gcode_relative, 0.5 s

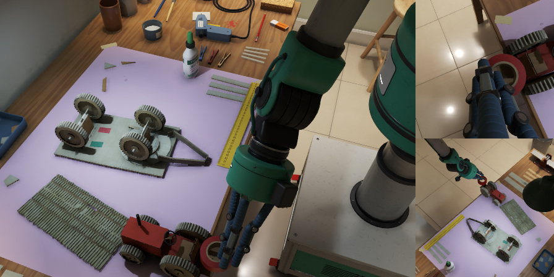R 387 597 845, 10 58 -81, 92 25 29, 16. Camera 326 885 1512, 21 -61 -76, -94 -34 1

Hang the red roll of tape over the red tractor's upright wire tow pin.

G91 G1 X2.2 Y-0.1 Z-21.2 A-0.3 B-0.5 C0.1 S0.0
